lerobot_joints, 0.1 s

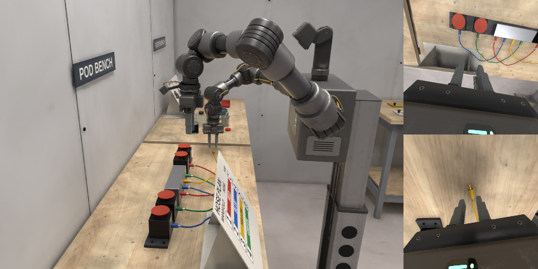R joints 98 51 -121 99 -66 2 32, 499 -406 54, -1 0 -100, -97 -26 1, 25. L joints 141 31 -128 99 -77 40 -32, 507 295 376, 0 0 -100, -2 -100 0, 28. Torso joints 829. Base. Camera 323 1368 733, 13 -94 -33, -99 -13 0
{"right_j1.pos": 98.3, "right_j2.pos": 50.6, "right_j3.pos": -120.6, "right_j4.pos": 98.6, "right_j5.pos": -65.6, "right_j6.pos": 2.1, "right_j7.pos": 31.9, "right_grip.pos": 23, "left_j1.pos": 140.9, "left_j2.pos": 30.7, "left_j3.pos": -127.6, "left_j4.pos": 99.3, "left_j5.pos": -76.6, "left_j6.pos": 40.4, "left_j7.pos": -32.3, "left_grip.pos": 26, "t1.pos": 828.7, "forward.pos": 0.0, "left.pos": 0.0, "turn_left.pos": 0.0}

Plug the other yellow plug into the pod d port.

{"right_j1.pos": 98.1, "right_j2.pos": 50.7, "right_j3.pos": -120.5, "right_j4.pos": 98.7, "right_j5.pos": -65.5, "right_j6.pos": 2.0, "right_j7.pos": 32.1, "right_grip.pos": 23, "left_j1.pos": 140.9, "left_j2.pos": 30.7, "left_j3.pos": -127.6, "left_j4.pos": 99.3, "left_j5.pos": -76.6, "left_j6.pos": 40.4, "left_j7.pos": -32.3, "left_grip.pos": 26, "t1.pos": 828.6, "forward.pos": 0.0, "left.pos": 0.0, "turn_left.pos": 0.0}
